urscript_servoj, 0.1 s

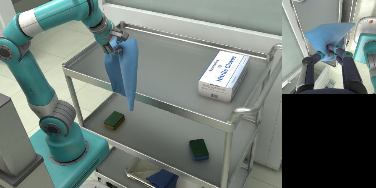R joints 65 -19 89 -12 116 82, 247 -156 1092, 50 0 -86, -86 0 -50, 0, tips 0 -9 121, 10 3 122, -10 4 122. Torso joints 367. Camera -414 -735 1604, 62 48 -63, 55 -83 -10
servoj([1.1326, -0.3279, 1.5614, -0.2044, 2.0320, 1.4318])
rq_move(255)
set_thumb([0.000, -0.009, 0.121])
set_index([0.010, 0.003, 0.122])
set_middle([-0.010, 0.004, 0.122])
set_torso([0.367])

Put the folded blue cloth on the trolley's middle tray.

servoj([1.1326, -0.3292, 1.5640, -0.2029, 2.0288, 1.4332])
set_thumb([0.000, -0.003, 0.119])
set_index([0.010, -0.001, 0.120])
set_middle([-0.010, -0.001, 0.120])
set_torso([0.341])
